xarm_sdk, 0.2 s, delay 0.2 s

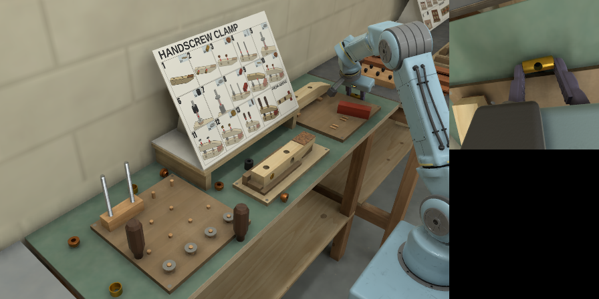R 520 -391 17, 1 -39 -92, -100 -1 0, 39. Base. Camera 10 867 665, 54 -62 -57, -75 -66 0
arm.set_servo_cartesian([520.2, -390.7, 16.6, -179.9, -23.1, -89.2])
arm.set_gripper_position(461)
base.move(0.0, 0.0, 0.0)

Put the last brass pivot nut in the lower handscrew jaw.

arm.set_servo_cartesian([532.0, -351.8, 46.3, -180.0, -28.7, -89.9])
arm.set_gripper_position(347)
base.move(0.0, 0.1, 0.0)
